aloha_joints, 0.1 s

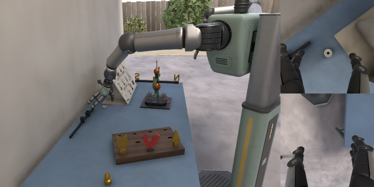R joints 133 62 -130 115 -82 17 97, 459 -371 274, 0 0 -100, 76 65 0, 126, tips 0 -75 145, 23 74 147, 0 74 147, -23 74 147. L joints 88 39 -124 63 -37 0 -148, 722 390 42, 40 4 -92, 2 -100 -3, 125, tips 0 72 145, 23 -102 129, 0 -71 147, -23 -103 129. Torso joints 725. Base. Camera -440 1050 609, 71 -60 -36, -65 -76 -2
[1.531, 0.681, -2.164, 1.101, -0.650, -0.004, -2.584, 1.00, 0.000, 0.072, 0.145, 0.023, -0.102, 0.129, 0.000, -0.071, 0.147, -0.023, -0.103, 0.129, 2.330, 1.076, -2.271, 2.001, -1.423, 0.296, 1.694, 1.00, 0.000, -0.075, 0.145, 0.023, 0.074, 0.147, 0.000, 0.074, 0.147, -0.023, 0.074, 0.147, 0.725, 0.000, 0.000, 0.000]

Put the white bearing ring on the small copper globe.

[1.531, 0.663, -2.167, 1.069, -0.666, 0.030, -2.595, 0.88, 0.000, 0.063, 0.145, 0.023, -0.102, 0.129, 0.000, -0.063, 0.147, -0.023, -0.102, 0.129, 2.330, 1.076, -2.271, 2.001, -1.423, 0.296, 1.694, 1.00, 0.000, -0.075, 0.145, 0.023, 0.074, 0.147, 0.000, 0.074, 0.147, -0.023, 0.074, 0.147, 0.725, 0.000, 0.000, 0.000]
